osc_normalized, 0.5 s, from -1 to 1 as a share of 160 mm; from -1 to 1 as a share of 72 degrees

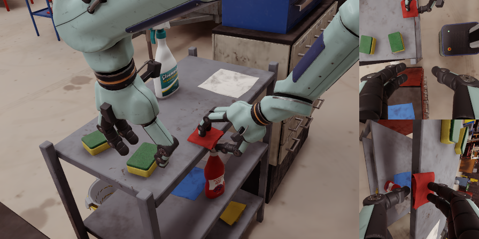R 598 -29 904, 74 0 -67, 67 0 74, 41, tips 0 -33 176, 15 29 178, -15 31 178. L 571 274 1092, 8 -21 -98, -100 0 -8, 60, tips 0 42 176, 15 -41 178, -15 -40 178. Camera 217 606 1478, 51 -65 -56, -82 -57 -8

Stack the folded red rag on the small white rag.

[-0.024, 0.001, 0.031, 0.000, 0.000, 0.000, 0.69, 0.000, 0.040, 0.000, 0.000, -0.055, 0.000, 0.000, -0.047, 0.000, 0.000, 0.000, 0.000, 0.000, 0.000, 0.000, 0.21, 0.000, 0.000, 0.000, 0.000, 0.000, 0.000, 0.000, 0.000, 0.000]
